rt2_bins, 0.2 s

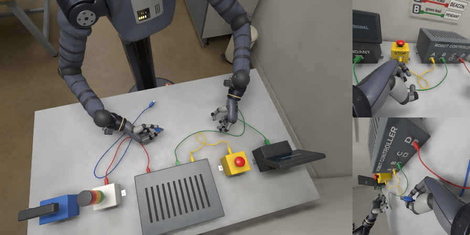R 466 -197 88, 29 96 -2, 66 -21 -72, 2, tips 16 34 124, 16 58 126, 6 44 67, -10 41 59, -22 41 53. L 582 39 75, -12 -69 -72, -98 17 0, 14, tips 17 -27 106, 17 -68 108, 6 -44 74, -10 -40 66, -21 -40 59. Base. Camera 710 -274 826, -31 23 -92, 55 84 2

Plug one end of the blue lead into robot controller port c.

0 138 123 126 140 145 110 254 129 128 128 128 128 128 128 128 128 128 128 128 128 128 128 128 128 128 128 128 128 218 128 128 128 128 128 128 128 128 128 128 128 128 128 128 128 128 128 128
